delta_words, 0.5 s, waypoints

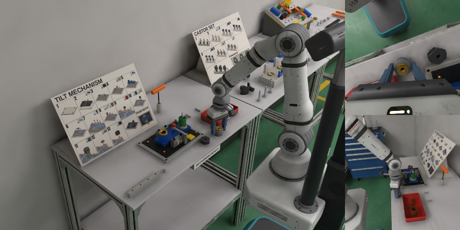R 205 1060 1415, -1 100 0, -85 0 -53, 49. Camera 1081, 0 57 82, 100 0 0

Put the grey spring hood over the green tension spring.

R left 2 up 16 tipaway 0 close 14
